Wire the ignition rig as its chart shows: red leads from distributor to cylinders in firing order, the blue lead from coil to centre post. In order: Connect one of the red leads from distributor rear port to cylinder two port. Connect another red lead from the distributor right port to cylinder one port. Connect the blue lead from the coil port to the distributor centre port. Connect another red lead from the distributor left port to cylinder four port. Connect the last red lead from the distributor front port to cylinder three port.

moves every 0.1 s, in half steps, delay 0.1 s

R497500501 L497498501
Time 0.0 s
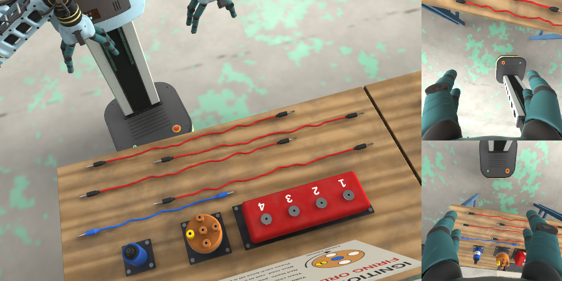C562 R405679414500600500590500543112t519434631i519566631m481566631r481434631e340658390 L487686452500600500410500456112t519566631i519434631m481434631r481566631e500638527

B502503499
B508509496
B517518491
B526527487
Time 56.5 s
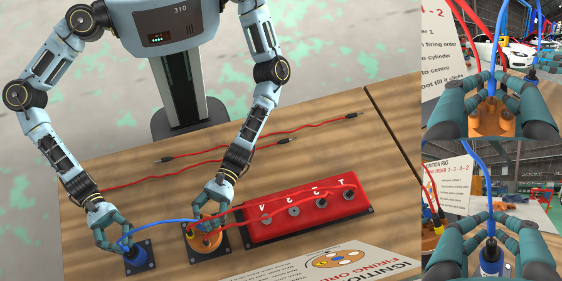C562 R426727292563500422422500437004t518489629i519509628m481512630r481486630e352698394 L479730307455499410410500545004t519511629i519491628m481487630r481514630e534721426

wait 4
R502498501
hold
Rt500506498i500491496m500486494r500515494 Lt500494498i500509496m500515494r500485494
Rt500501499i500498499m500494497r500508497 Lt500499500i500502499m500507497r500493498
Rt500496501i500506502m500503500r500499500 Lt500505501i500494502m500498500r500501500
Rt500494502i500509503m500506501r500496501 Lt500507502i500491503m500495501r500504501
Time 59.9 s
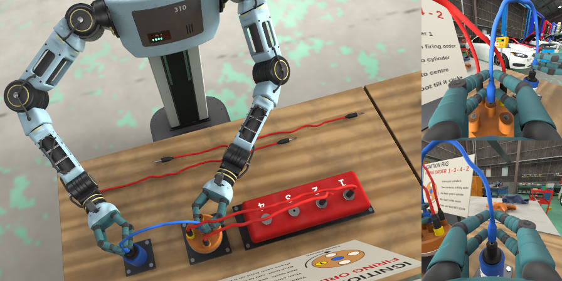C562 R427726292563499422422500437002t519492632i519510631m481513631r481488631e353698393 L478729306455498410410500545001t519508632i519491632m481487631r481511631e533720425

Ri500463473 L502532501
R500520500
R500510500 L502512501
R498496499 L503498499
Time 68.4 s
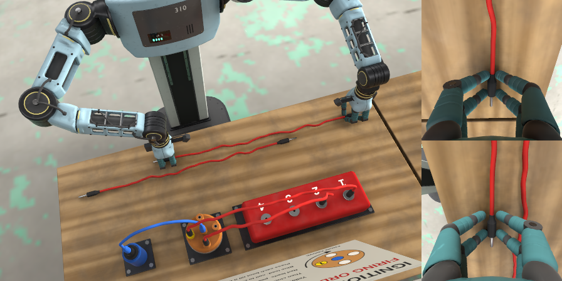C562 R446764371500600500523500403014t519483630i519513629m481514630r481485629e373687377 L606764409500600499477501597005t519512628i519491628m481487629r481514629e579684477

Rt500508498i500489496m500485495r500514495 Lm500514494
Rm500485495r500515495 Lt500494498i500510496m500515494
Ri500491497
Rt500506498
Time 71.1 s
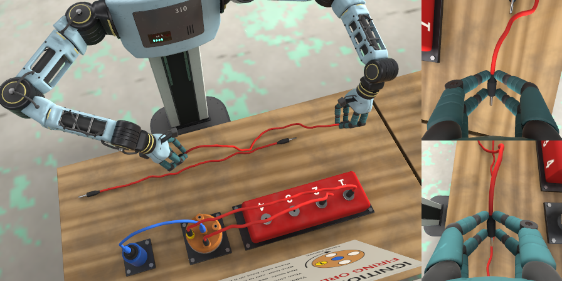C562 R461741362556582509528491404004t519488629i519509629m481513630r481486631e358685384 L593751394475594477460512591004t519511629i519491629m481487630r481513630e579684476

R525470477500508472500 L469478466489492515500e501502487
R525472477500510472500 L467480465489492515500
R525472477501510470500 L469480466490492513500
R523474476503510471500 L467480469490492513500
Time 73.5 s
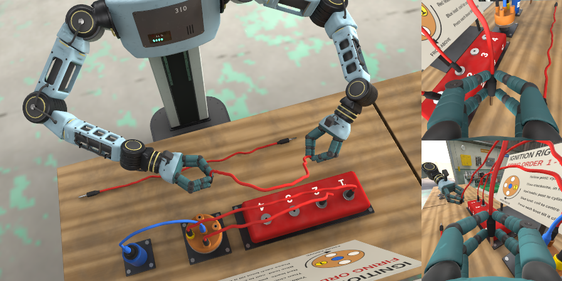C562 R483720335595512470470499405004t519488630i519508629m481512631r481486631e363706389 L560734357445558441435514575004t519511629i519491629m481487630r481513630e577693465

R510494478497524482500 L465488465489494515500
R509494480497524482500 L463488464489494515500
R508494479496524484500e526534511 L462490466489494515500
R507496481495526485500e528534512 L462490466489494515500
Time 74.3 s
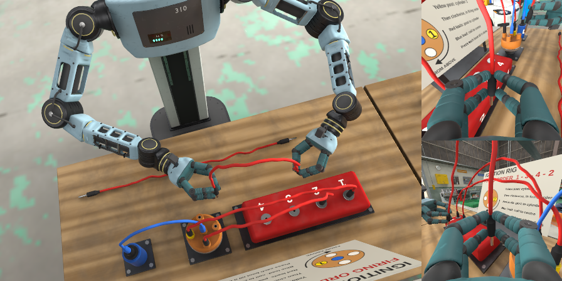C562 R486718327583493444444503417004t519488630i519508629m481512631r481486631e371716391 L548731344441540431428511568004t519511629i519491629m481487630r481513630e574699459

R506500482493528492500 L465492465489492515500
R506500482493528492500 L465494465489492515500
R504500481495528493500 L465494465490492513500
R503502479494528494500 L465494465490492513500
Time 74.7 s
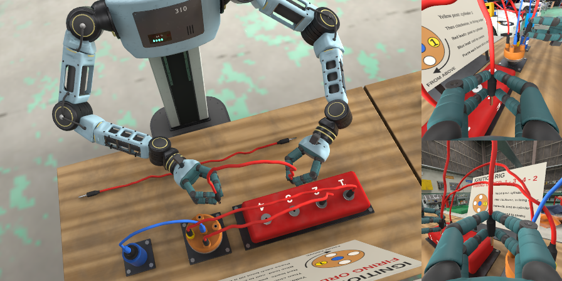C562 R487719323572486432432504427003t519488630i519508629m481512631r481486631e377720392 L542730337440531426424509565004t519511629i519491629m481487630r481513630e572703455

R502502480495530497500 L464496467488492512500
R500504479495530497500 L464496467487494514500
R499504481497530498500 L465498468487492514500
R499504481498530499500 L466500466490492513500
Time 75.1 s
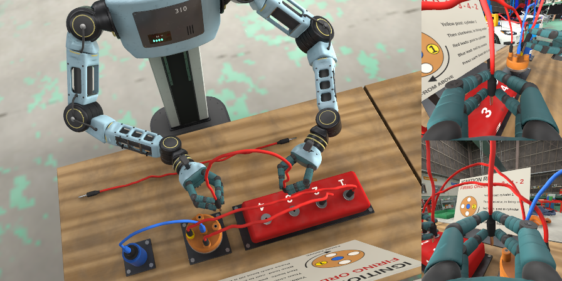C562 R487719319559482421420503440003t519488629i519508629m481512631r481486631e384724393 L537729331441521422421507561004t519511629i519491629m481487630r481513630e568708451

R499506481501530503500 L466502466490492513500
R499508481502530504500 L468502467490492513500
R499508481506528506500 L472504469490492513500
R497508482509528505500 L472506472490492513500
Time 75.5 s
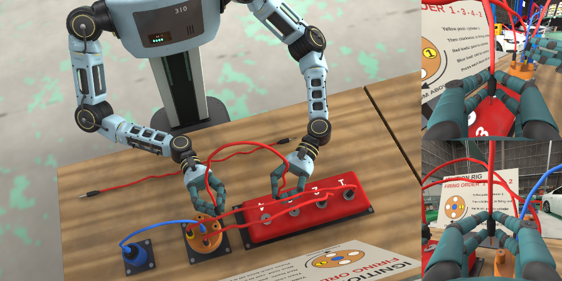C562 R487721315545483412411502454003t519488629i519508629m481512631r481486631e392726394 L531729325444512418418504557004t519511629i519491629m481487630r481513630e563713447

R497506482510526506500r500518492 L472506472490494513500
R497506485513526505500 L474506473491494511500
R497506485515526506500 L477510475491494511500
R500504488515524506500 L483510478492494509500
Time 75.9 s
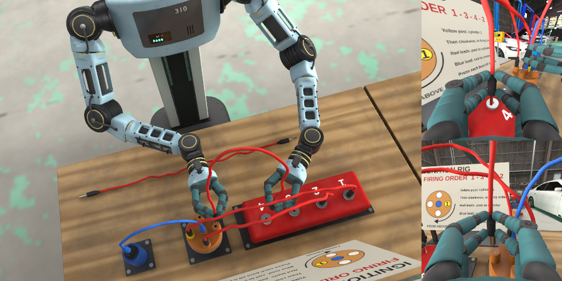C562 R487722312529492405404502471003t519488629i519508629m481512631r481486631e401727395 L527731319446503416416500554004t519511629i519491629m481487630r481513630e554720442

R499504490515522506500 L483512481
R500502493511516504500 L486508487
L490504494
hold
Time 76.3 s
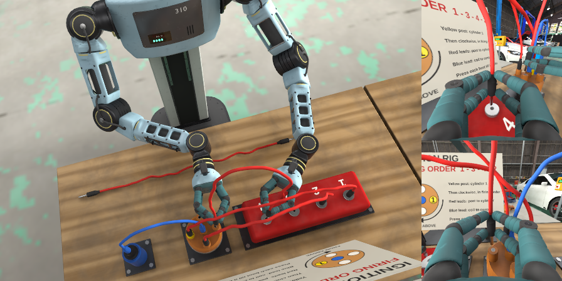C562 R487723310520499402402500480003t519488629i519508629m481512631r481486631e406727395 L525732316447499415415499553004t519511629i519491629m481487630r481513630e550722440

hold
hold
hold
hold
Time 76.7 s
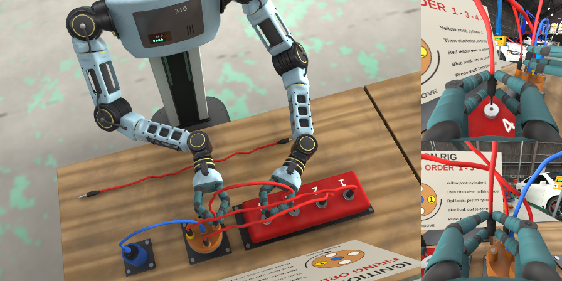C562 R487723310519499402402500481003t519488629i519508629m481512631r481486631e407726395 L525732316448500415415499552004t519511629i519491629m481487630r481513630e550722439

hold
hold
R499496502
hold
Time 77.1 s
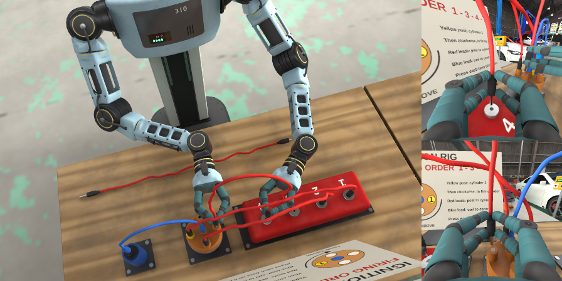C562 R487723310519499402402500481003t519488629i519508629m481512631r481486631e407726395 L525732316448500415415499552004t519511629i519491629m481487630r481513630e550722439

hold
hold
hold
hold
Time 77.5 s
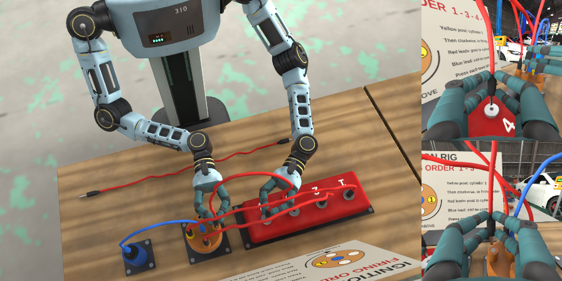C562 R487723310519499402402500481003t519488629i519508629m481512631r481486631e407726395 L525732316448500415415499552004t519511629i519491629m481487630r481513630e550722439

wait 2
R496502502503500499500 L499500502
R494506503504500500500 L499502502
R492510502505500499500e496496495 L498506503
R492512502t500508497 L498508503
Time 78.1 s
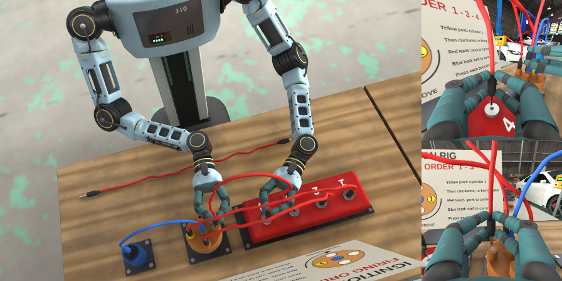C562 R487724310519501402402501481003t519488629i519508629m481512631r481486631e407727396 L525733316448500415415499552004t519511629i519491629m481487630r481513630e549722439

R495512501 L496510502
R496512502 L496510502
R498512503 L496512502
R498512503 L499512502
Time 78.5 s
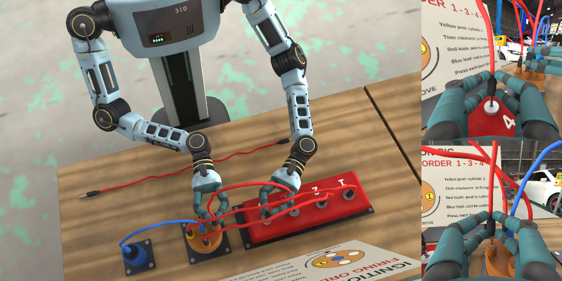C562 R486726310519502402402501481003t519489630i519508629m481512631r481486631e406726395 L525735316448499415415499552004t519511629i519491629m481487630r481513630e548723439

R499510502 L499512502
R497510501 L497510501
R497510501 L498512499
R497510501 L498510499
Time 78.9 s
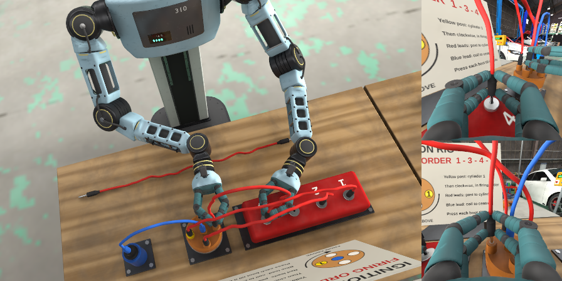C562 R486729310519502402402501481003t519489630i519508629m481512631r481486631e406727396 L525738316448500415415499552004t519511629i519491629m481487630r481513630e547723438

R498510499 L498508499
R498508499
L498504499
hold
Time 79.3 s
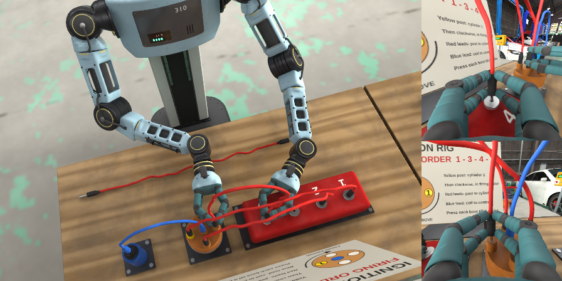C562 R486730310519502402402502481003t519489630i519508629m481512631r481486631e407727396 L525738316448499415415499552004t519511629i519491629m481487630r481513630e546723438

hold
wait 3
L497500501
hold
hold
